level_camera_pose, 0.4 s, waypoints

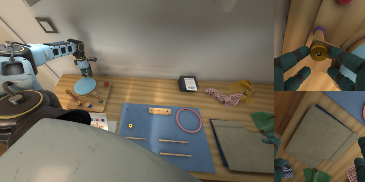R 542 434 5, 0 100 0, -52 0 85, 112, tips 19 -66 131, 19 66 131, -19 66 131, -19 -66 131. L -362 576 524, -7 100 -3, 27 -1 -96, 27, tips 18 22 131, 19 -22 131, -19 -21 131, -19 21 131. Base. Head 29 57. Camera 717, 0 84 54, 100 0 0
R635609251500600500448500585112t500500500i500500500m500500500r500500500 L410644381493600497527499404027t500500500i500500500m500500500r500500500 B500500500 E500500

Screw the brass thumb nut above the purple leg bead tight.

L410644381493600497527499404019t500494500i500502500m500508500r500492500 E500499
